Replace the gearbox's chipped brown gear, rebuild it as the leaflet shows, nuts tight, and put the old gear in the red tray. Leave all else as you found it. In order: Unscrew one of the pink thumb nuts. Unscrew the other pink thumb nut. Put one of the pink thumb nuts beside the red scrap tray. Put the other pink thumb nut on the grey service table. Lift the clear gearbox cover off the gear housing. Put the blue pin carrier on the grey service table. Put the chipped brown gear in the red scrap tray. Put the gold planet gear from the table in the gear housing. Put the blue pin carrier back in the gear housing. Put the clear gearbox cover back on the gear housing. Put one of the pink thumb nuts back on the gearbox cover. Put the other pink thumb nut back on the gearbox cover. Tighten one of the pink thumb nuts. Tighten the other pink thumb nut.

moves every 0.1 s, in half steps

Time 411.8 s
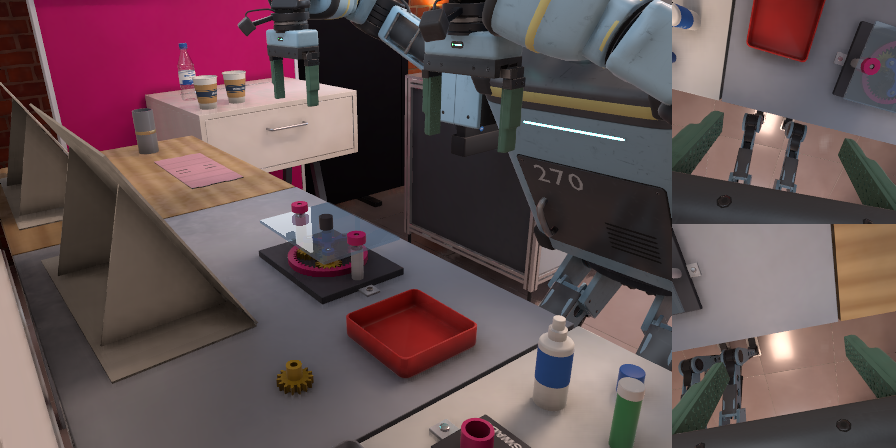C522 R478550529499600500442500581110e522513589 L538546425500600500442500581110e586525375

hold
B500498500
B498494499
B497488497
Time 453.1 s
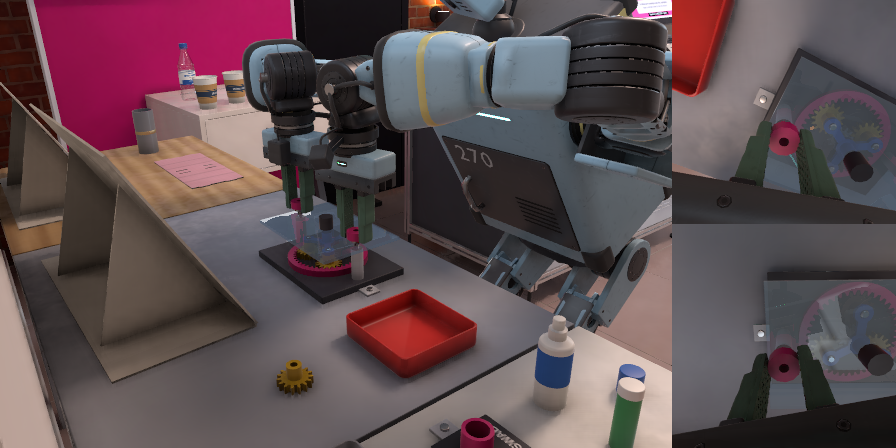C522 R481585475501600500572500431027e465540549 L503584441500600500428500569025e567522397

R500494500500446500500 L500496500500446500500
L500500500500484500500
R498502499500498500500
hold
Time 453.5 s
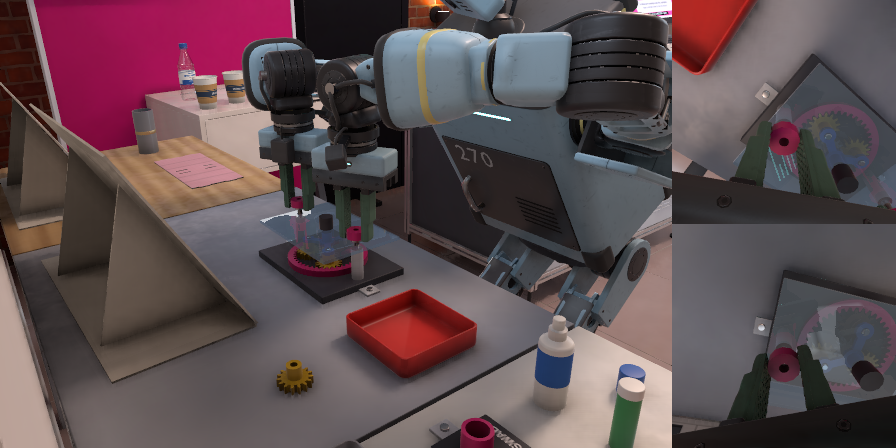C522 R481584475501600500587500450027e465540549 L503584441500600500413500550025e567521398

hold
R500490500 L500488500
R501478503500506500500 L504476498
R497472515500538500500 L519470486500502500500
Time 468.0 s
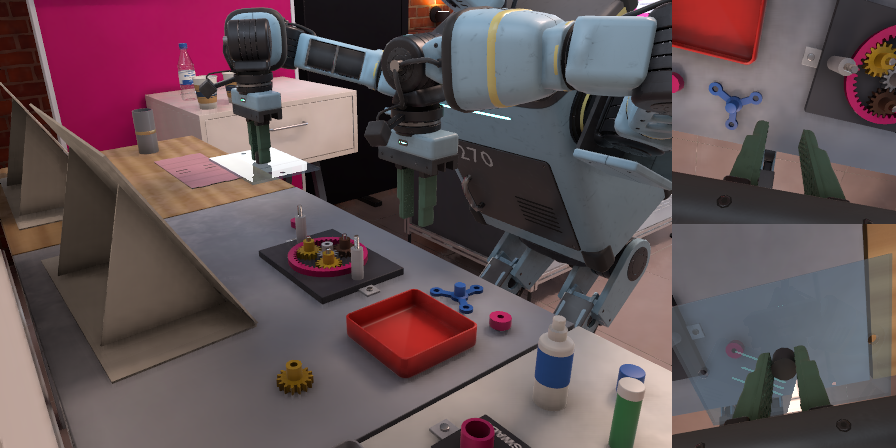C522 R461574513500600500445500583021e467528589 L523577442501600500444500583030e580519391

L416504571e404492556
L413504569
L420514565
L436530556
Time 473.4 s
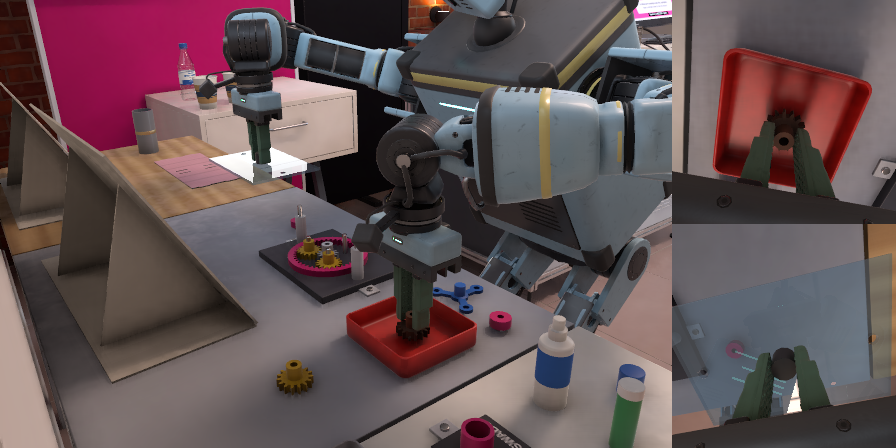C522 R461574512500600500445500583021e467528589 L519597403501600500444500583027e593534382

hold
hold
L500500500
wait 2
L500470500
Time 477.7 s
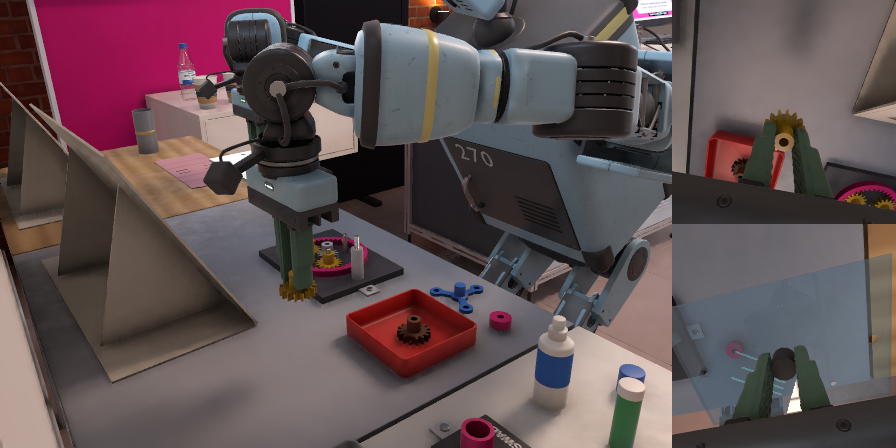C522 R461574513500600500445500583021e467528589 L486575395500600499442501582017e562527399

L520496603501494498500
L521500608503494499500e515482496
L522502607502494501500
L521502608500494500500
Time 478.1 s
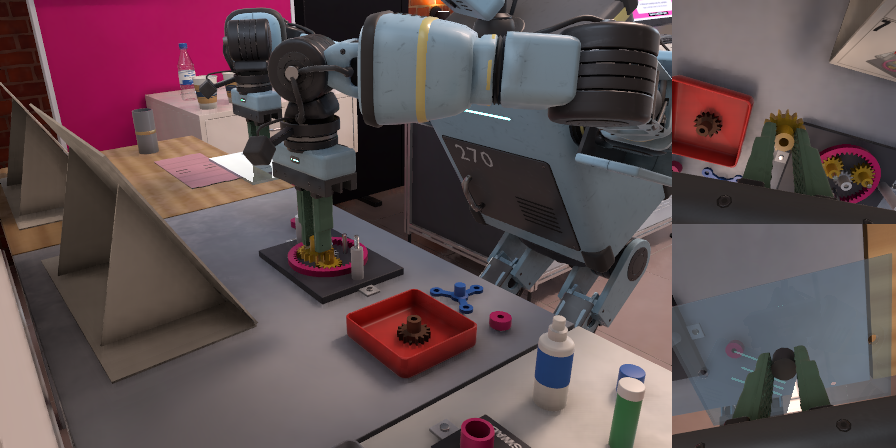C522 R461574513500600500445500583021e467528589 L491575418500600499439500579017e565523398

L518500609501492498500
L515500611503492499500e484482520
L516502609502494501500
L520500610500494500500
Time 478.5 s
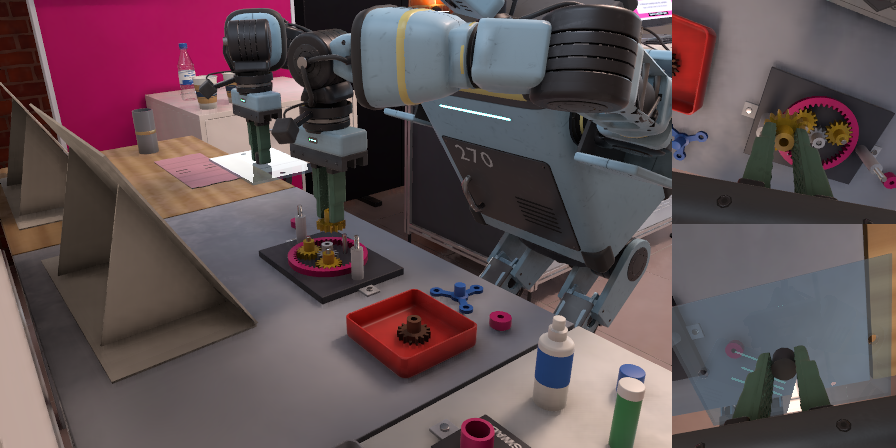C522 R461574513500600500445500583021e467529589 L495575442500600500434500575017e562520402

L520500607501494498500
L517514593501496498500e472488532
L512530575500496500500
L508544546
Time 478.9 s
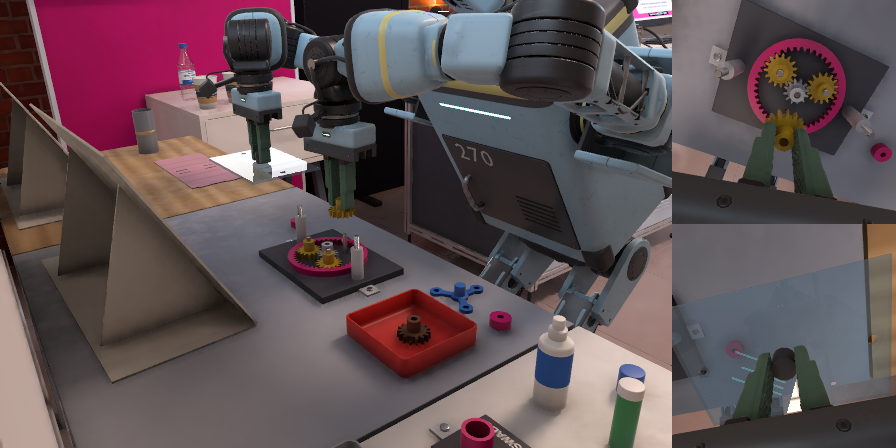C522 R461574513500600500445500583021e467528589 L499580461501600499432501573017e556518409

L503548517
L501532503502500501500
hold
hold
hold
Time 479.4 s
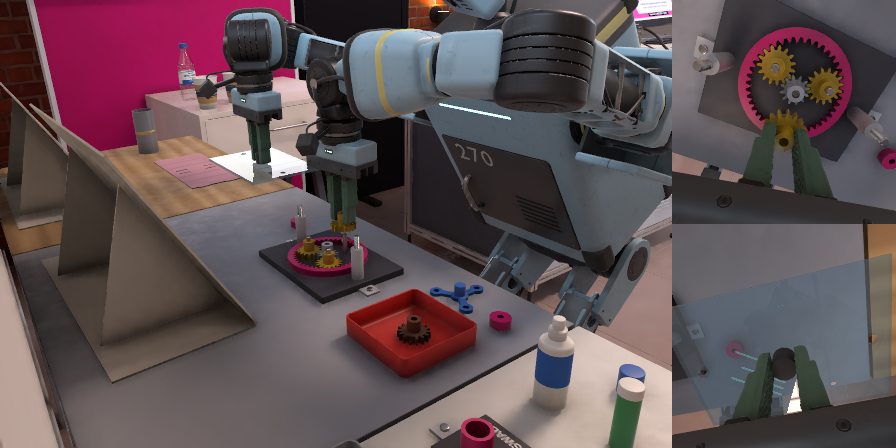C522 R461574513500600500445500583021e467528589 L499585462500600500432500573017e554521409

L500502500
L500506500
L502510501
L502510501
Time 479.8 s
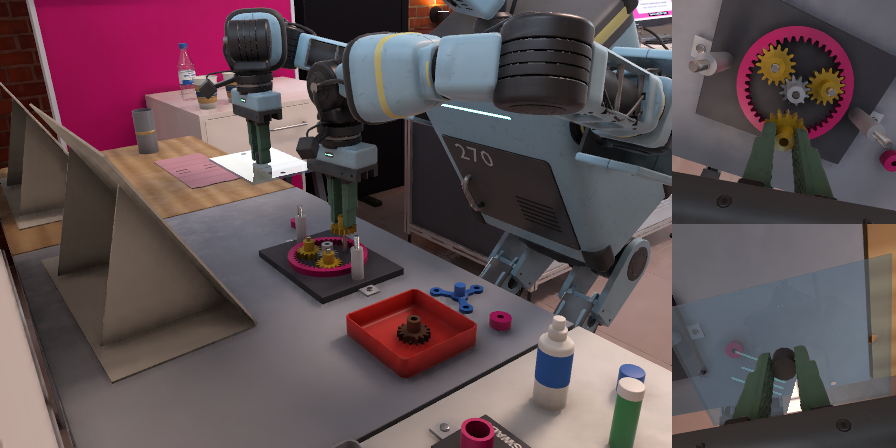C522 R461574513500600500445500583021e467528589 L499587462500600500432500573017e554522409

L502510501
L502510501
L502510501
L502512501
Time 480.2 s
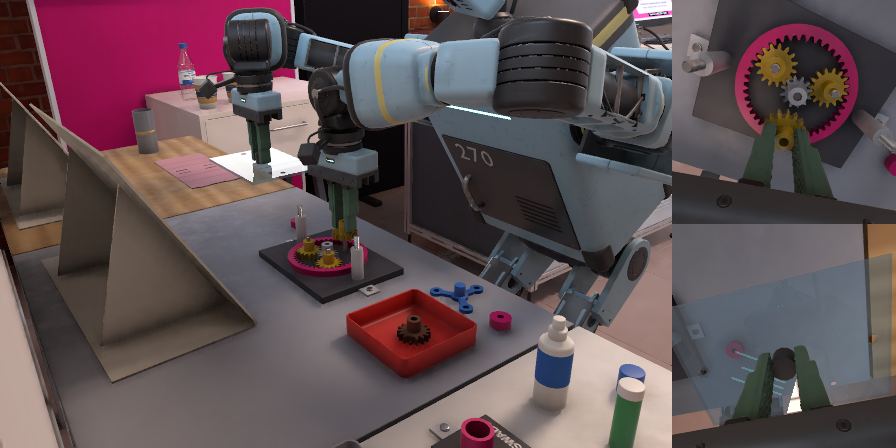C522 R461574512500600500445500583021e467528589 L499589462500600500432500573017e554523409

L500510500
L502510501
L502510501
L502512501
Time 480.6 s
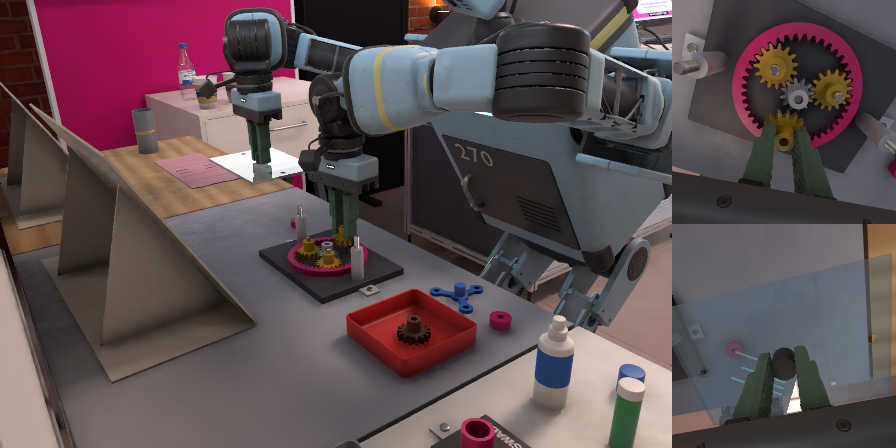C522 R461574513500600500445500583021e467528589 L499592462500600500432500573017e553524409

L502512501
L502510501e499498502
L502508501
L502508501
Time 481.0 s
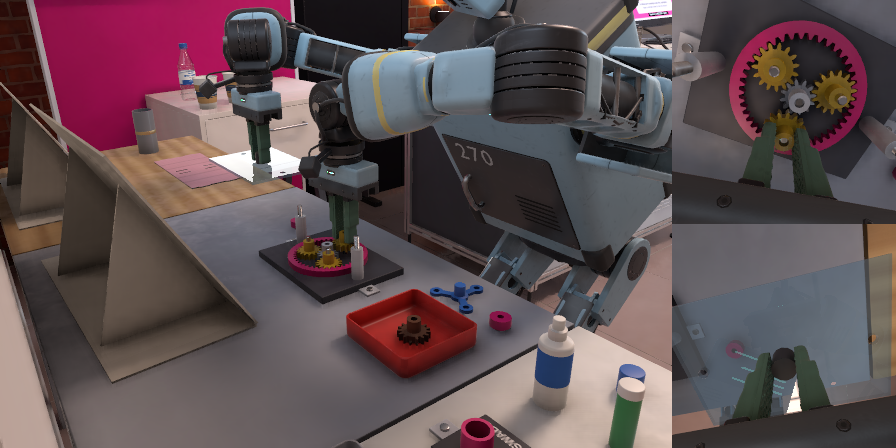C522 R461574513500600500445500583021e467528589 L499594462500600500432500573017e553524409

L502512501
L502512501
L502510501
L502506501
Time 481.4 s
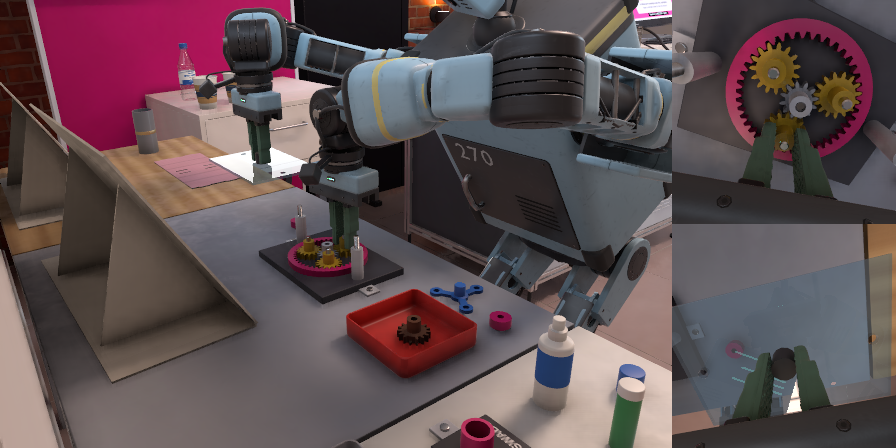C522 R461574513500600500445500583021e467528589 L499596462500600500432500573017e553526409

hold
hold
L502502501500500500515
L502502501500500500510
hold
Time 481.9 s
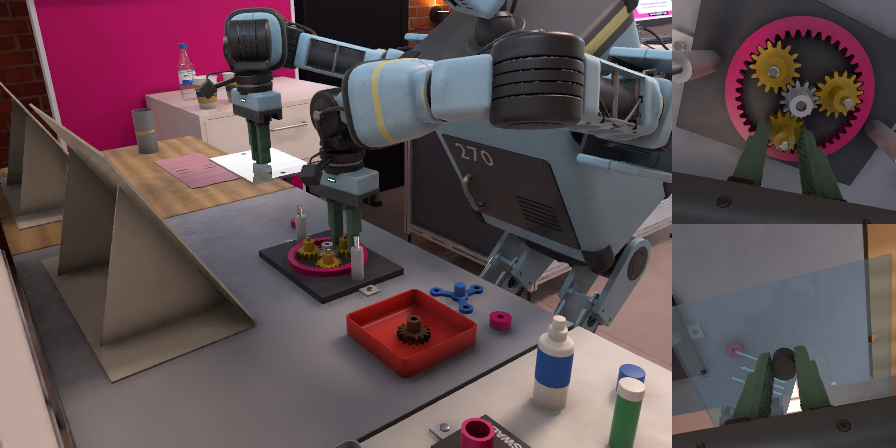C522 R461574513500600500445500583021e467528589 L499597462500600500432500573027e552526409

hold
L501492498
L500472500
L500448500
L505426496
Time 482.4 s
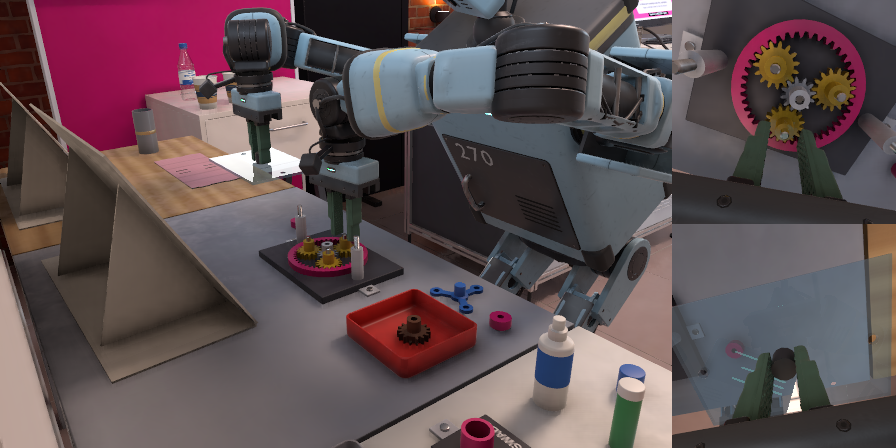C522 R461574513500600500445500583021e467528589 L499591462500600500432500573027e553523409

L517420485500502500500e530458491
L541444465500504500500
L565470447501508498504
L578486437501510498500
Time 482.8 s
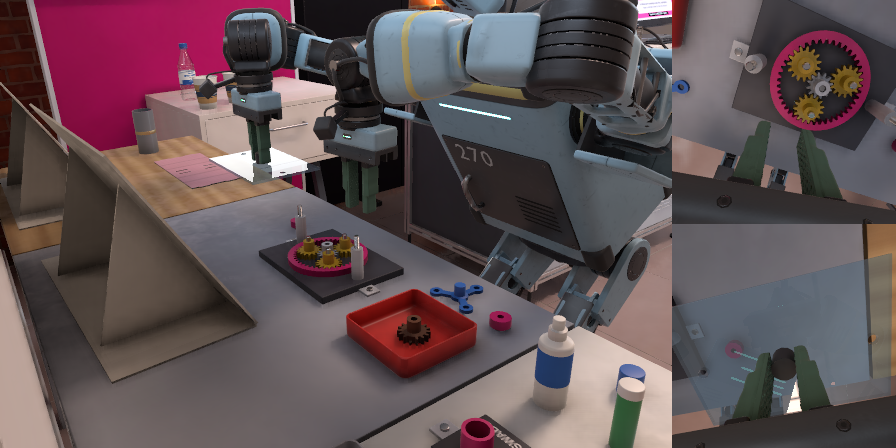C522 R461574513500600500445500583021e467528589 L508578455500600500434500575031e564517402

L585494432500510500500e590500442
L585498427498510499500
L585498427498510499500
L581502429501508498500
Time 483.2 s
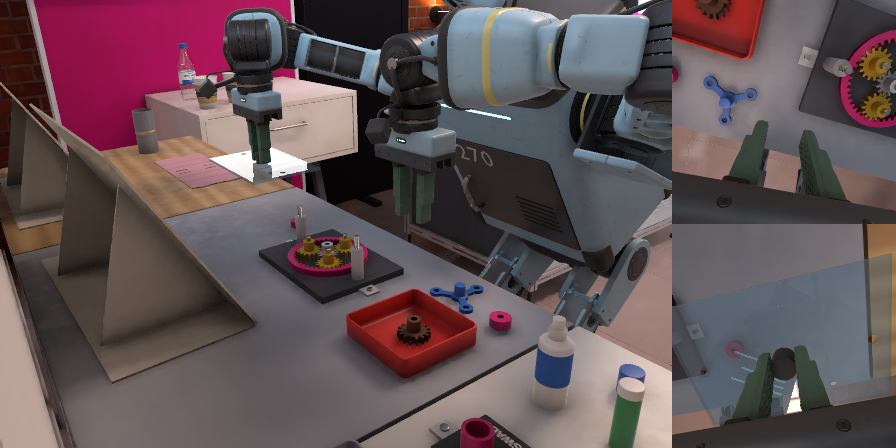C522 R461574513500600500445500583021e467528589 L526577439500600500440500580031e585519389

L574514436501508498503e593524466
L556542453498506499500
L536564471498504499496
L516568487
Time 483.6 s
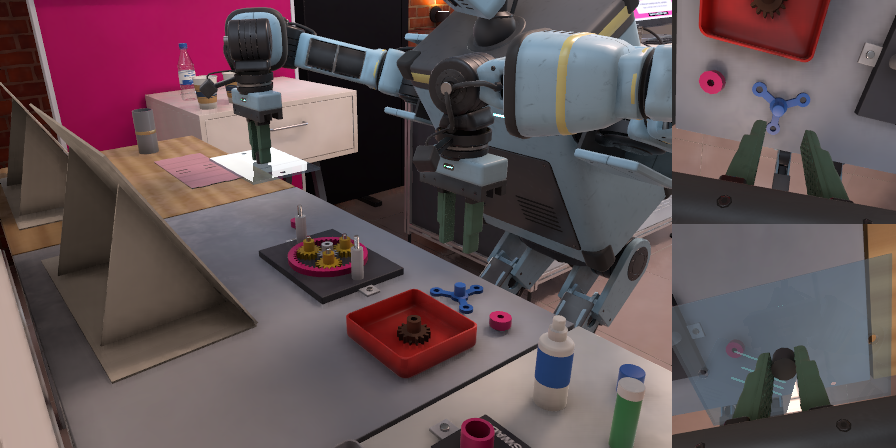C522 R461574513500600500445500583021e467528589 L538583429500600500443500583034e600526383

L504554493
L499528497
L500508500
hold
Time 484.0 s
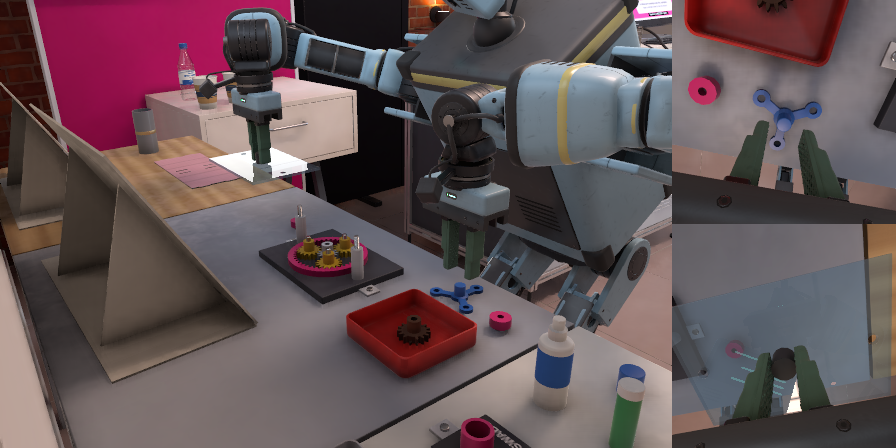C522 R461574513500600500445500583021e467528589 L539593428500600500444500583030e600530382

hold
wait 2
L499516497
L499532497
L499536497
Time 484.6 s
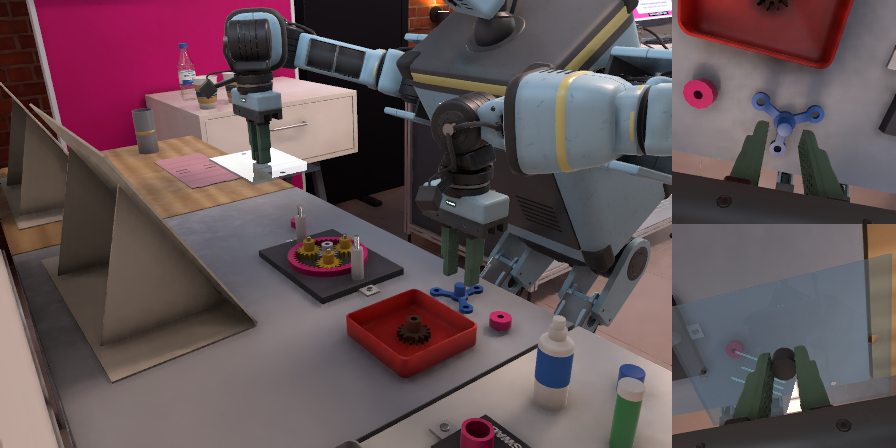C522 R461574513500600500445500583021e467528589 L539595428501600500444500583030e600532381

L501530498e498508499
L503518499
L500504500
hold
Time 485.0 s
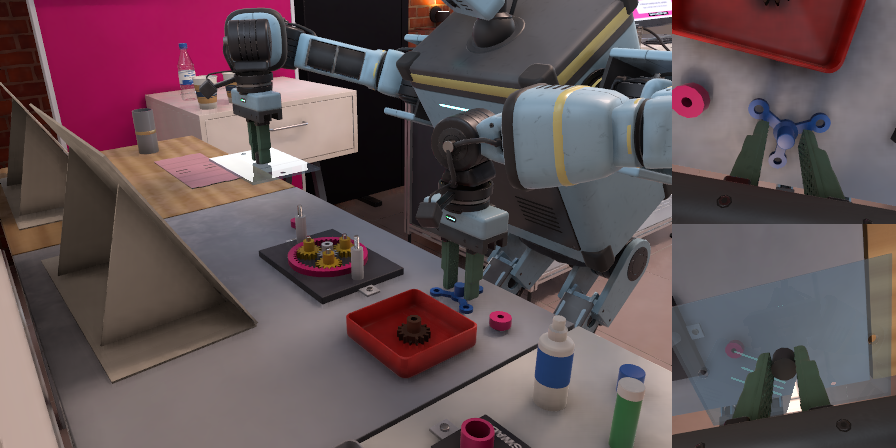C522 R461574513500600500445500583021e467528589 L539600427500600500444500583030e600533381

L500500500500500500476
hold
hold
hold
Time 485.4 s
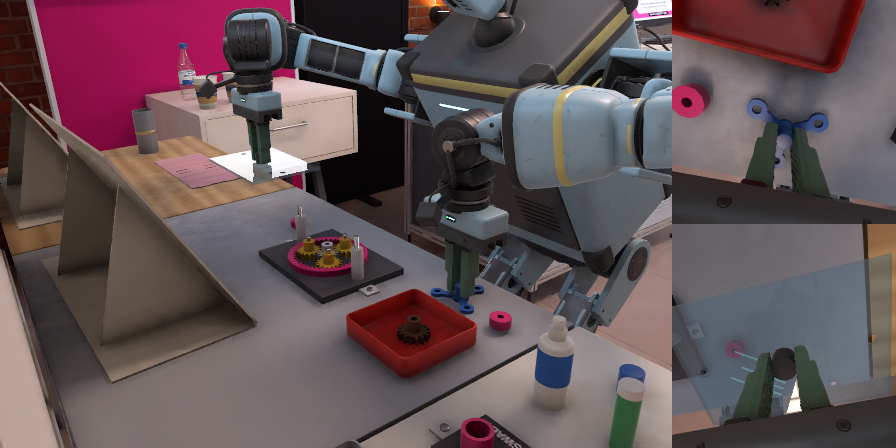C522 R461574513500600500445500583021e467528589 L539600427500600500444500583014e600533381

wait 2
L500496500
L500488500
L503458499
L503426499
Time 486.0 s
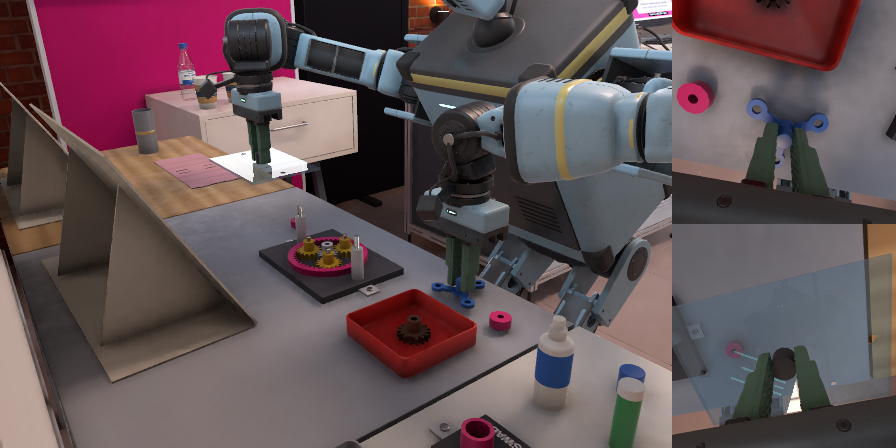C522 R461574513500600500445500583021e467528589 L539596427500600500444500583014e600532381

L498408503e506458509
L487408508
L463430523
L440458539e432464526
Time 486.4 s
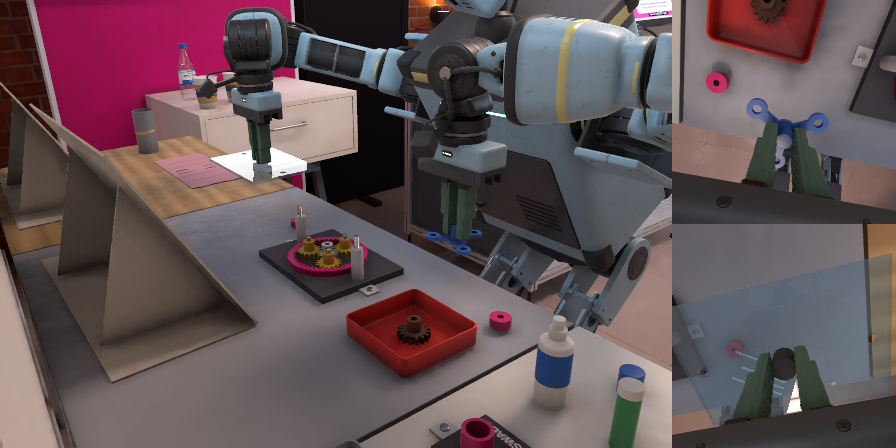C522 R461574513500600500445500583021e467528589 L536578430500600500444500583014e598523384

L422480551
L410492558
L405500559e398486547
L405502559
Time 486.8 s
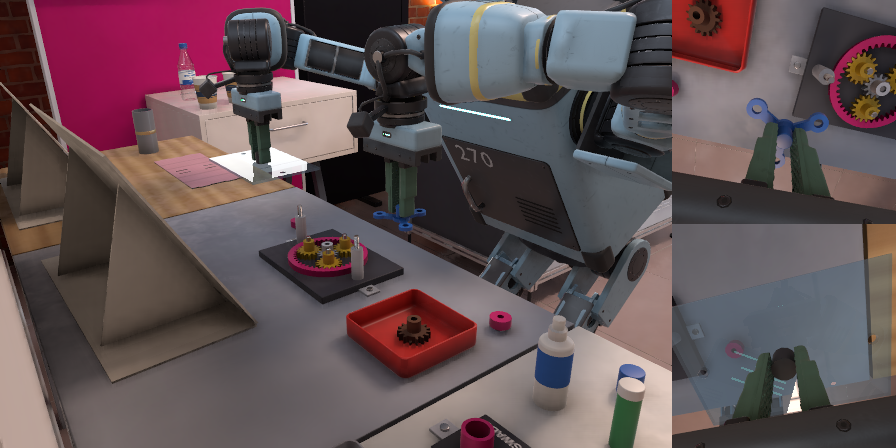C522 R461574513500600500445500583021e467528589 L517575442501600500444501583014e576518394

L406504557
L410508555e418502558
L420522547
L431534538
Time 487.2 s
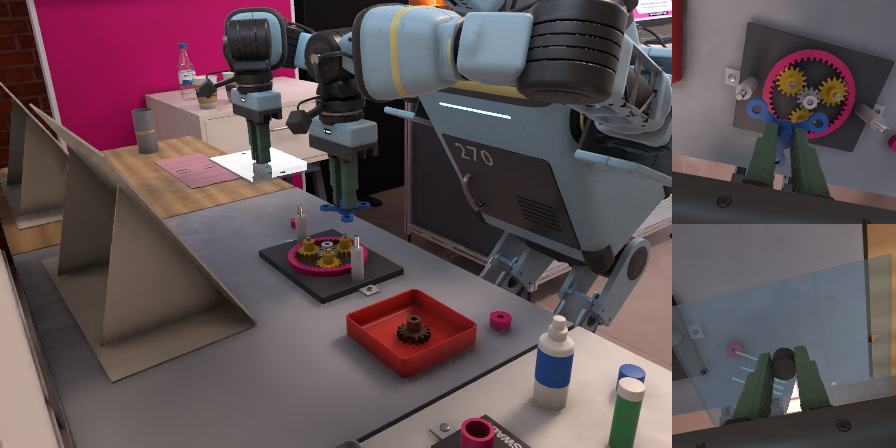C522 R461574513500600500445500583021e467528589 L498577455501600500444501583014e558518407

L458548523
L483548508
L496532499
hold
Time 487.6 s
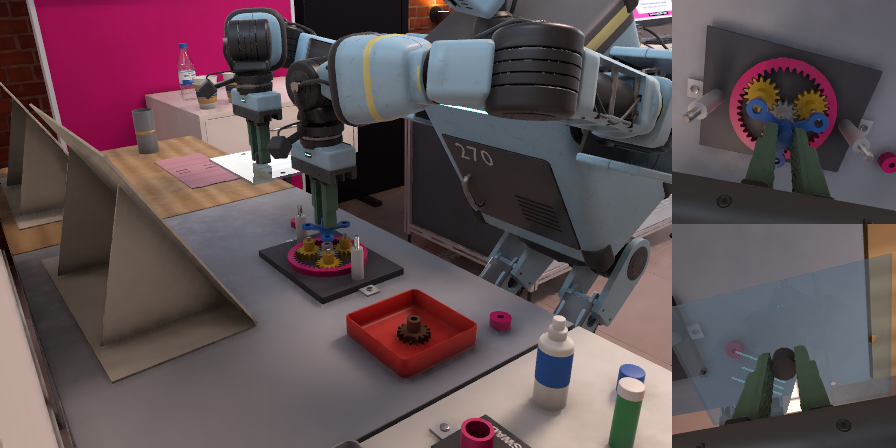C522 R461574512500600500445500583021e467528589 L492586458501600500444500583014e552524410

hold
hold
L501502498
L501508498500498500500e502496501
L499512497
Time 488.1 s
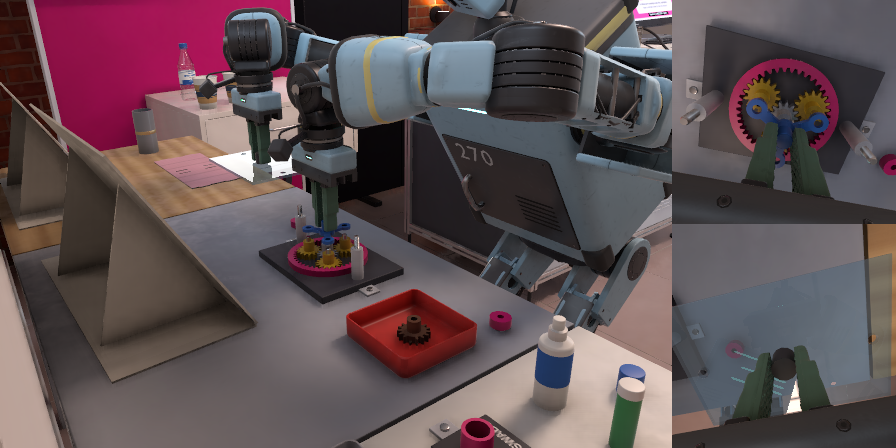C522 R461574513500600500445500583021e467528589 L492587458500600500443500582014e552524410

L500510500
L500510500
L501512498
L500512500
